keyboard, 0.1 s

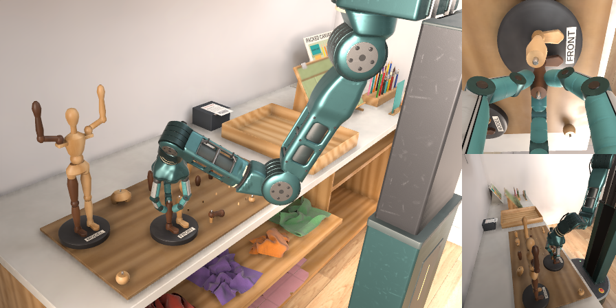R -122 682 1010, -3 100 1, 26 2 -97, 14, tips 0 -15 152, 13 8 152, -14 8 152. Base. Camera 785, 3 46 89, 100 -6 0

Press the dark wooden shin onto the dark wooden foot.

> f2 x14
